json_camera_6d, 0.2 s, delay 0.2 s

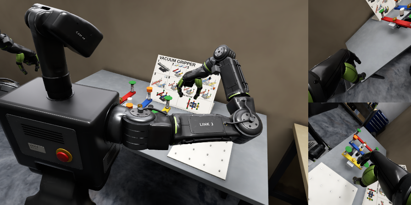R 153 -33 854, -7 84 53, -94 -23 24, 46, tips 16 16 124, 24 77 125, 7 78 125, -10 40 66, -22 39 59. L -590 -155 919, -6 85 53, -56 41 -72, 20, tips 15 -22 124, 15 -71 125, 7 -44 74, -10 -40 66, -21 -39 60. Base. Camera 660, 6 -85 -53
{"right": {"position": [0.153, -0.033, 0.854], "rotation": [-0.325, 0.487, -0.811, -0.943, -0.228, 0.241], "gripper": 0.046, "thumb": [0.016, 0.016, 0.124], "index": [0.024, 0.077, 0.125], "middle": [0.007, 0.078, 0.125], "ring": [-0.010, 0.040, 0.066], "little": [-0.022, 0.039, 0.059]}, "left": {"position": [-0.590, -0.155, 0.919], "rotation": [0.825, 0.342, -0.450, -0.562, 0.409, -0.719], "gripper": 0.020, "thumb": [0.015, -0.022, 0.124], "index": [0.015, -0.071, 0.125], "middle": [0.007, -0.044, 0.074], "ring": [-0.010, -0.040, 0.066], "little": [-0.021, -0.039, 0.060]}, "base": [0.000, 0.000, 0.000]}

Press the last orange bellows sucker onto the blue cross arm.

{"right": {"position": [0.152, -0.033, 0.856], "rotation": [-0.325, 0.487, -0.811, -0.943, -0.226, 0.243], "gripper": 0.047, "thumb": [0.016, 0.016, 0.124], "index": [0.023, 0.078, 0.125], "middle": [0.007, 0.077, 0.125], "ring": [-0.010, 0.040, 0.065], "little": [-0.021, 0.039, 0.059]}, "left": {"position": [-0.590, -0.155, 0.919], "rotation": [0.825, 0.341, -0.451, -0.562, 0.409, -0.719], "gripper": 0.020, "thumb": [0.014, -0.022, 0.124], "index": [0.015, -0.072, 0.125], "middle": [0.007, -0.043, 0.074], "ring": [-0.010, -0.040, 0.066], "little": [-0.021, -0.040, 0.060]}, "base": [0.000, 0.000, 0.000]}
